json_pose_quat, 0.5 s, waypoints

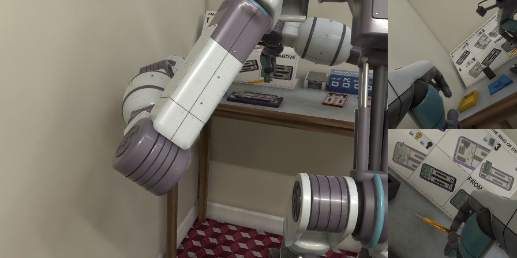R 666 185 864, 7 -9 -99, 99 -8 7, 0, tips 26 45 133, 28 67 136, 9 56 78. L 471 499 879, 68 7 -73, -73 4 -68, 15, tips 24 -33 133, 26 -83 135, 8 -54 93. Base. Camera -870 237 1254, 92 13 -37, 16 -99 3
{"right": {"position": [0.666, 0.185, 0.864], "rotation": [0.056, 0.733, 0.678, -0.006], "gripper": 0.000, "thumb": [0.026, 0.045, 0.133], "index": [0.028, 0.067, 0.136], "middle": [0.009, 0.056, 0.078]}, "left": {"position": [0.471, 0.499, 0.879], "rotation": [0.287, -0.655, 0.660, -0.232], "gripper": 0.015, "thumb": [0.024, -0.033, 0.133], "index": [0.026, -0.083, 0.135], "middle": [0.008, -0.054, 0.093]}, "base": [0.000, 0.000, 0.000]}

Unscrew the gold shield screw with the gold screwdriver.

{"right": {"position": [0.652, 0.195, 0.900], "rotation": [0.159, 0.674, 0.721, -0.022], "thumb": [0.027, 0.052, 0.130], "index": [0.029, 0.062, 0.133]}, "left": {"index": [0.026, -0.084, 0.135]}}
